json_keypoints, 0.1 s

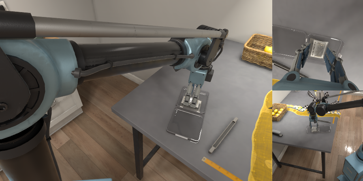R 727 380 48, 0 0 -100, 48 88 0, 59. Camera 481 -102 550, 2 73 -68, 100 -6 -3
{"arm": {"points": [727.5, 379.8, 167.5, 708.0, 345.4, 47.5, 746.3, 414.8, 47.5]}}

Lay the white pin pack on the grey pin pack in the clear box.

{"arm": {"points": [727.3, 379.4, 193.4, 700.3, 331.5, 73.4, 753.5, 427.9, 73.4]}}
